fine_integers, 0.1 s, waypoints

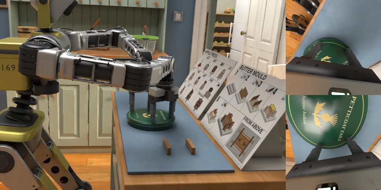R 471 -3 59, 0 0 -100, 86 50 0, 80. L 399 124 59, 0 0 -100, 86 50 0, 80. Base. Camera 274 -1185 471, 10 96 -26, 100 -9 5
47099,-336,5929,15669,27223,18,7992,39900,12351,5894,-15667,-27225,-15,8008,0,0,0

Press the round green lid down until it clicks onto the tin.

47089,-328,5538,15672,27223,22,7992,39882,12362,5501,-15631,-27270,1,8007,-6,0,-2
